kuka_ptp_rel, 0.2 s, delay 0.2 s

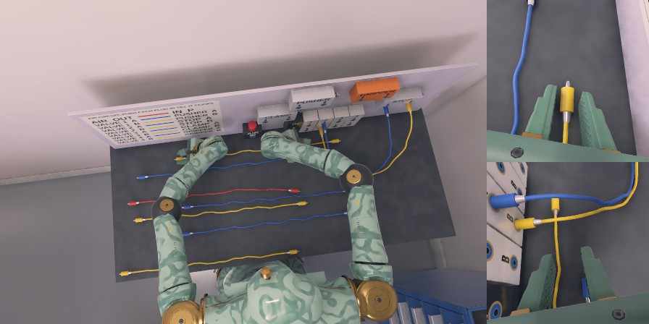R joints 100 10 -116 70 117 -127 9, 585 -210 85, 8 -70 -71, -99 -12 0, 30. L joints 87 14 -105 54 93 -118 -9, 619 274 18, 9 70 -71, 99 -13 -1, 26. Torso joints 252. Base. Camera 274 67 1305, 23 -3 -97, -13 -99 0

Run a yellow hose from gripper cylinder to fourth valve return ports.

R: PTP_REL {A1 0.03, A2 0.04, A3 0.00, A4 0.07, A5 0.00, A6 0.00, A7 0.02}
L: PTP_REL {A1 0.06, A2 0.12, A3 -0.07, A4 0.36, A5 -0.06, A6 -0.07, A7 0.38}
